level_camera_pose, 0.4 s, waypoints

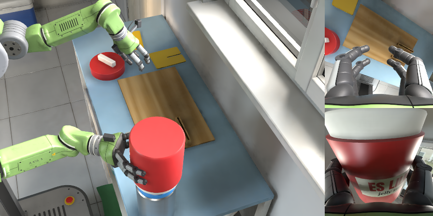R -36 888 656, 96 -10 -26, 27 2 96, 126, tips 19 -80 142, 18 74 146, -18 73 146, -18 -79 143. L -94 929 1101, 36 92 16, 68 -14 -72, 43, tips 18 29 146, 18 -29 146, -18 -30 146, -18 29 146. Base. Camera 1169, -1 73 68, 100 1 0
R491722414596490474527502596126t500500500i500500500m500500500r500500500 L477732525536592516568486428043t500500500i500500500m500500500r500500500 B500500500

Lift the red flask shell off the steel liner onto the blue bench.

R506722426598495479522527594124t500524507i500462506m500457505r500546508 L477732525536592516568486428094t500528500i500472500m500472500r500528500
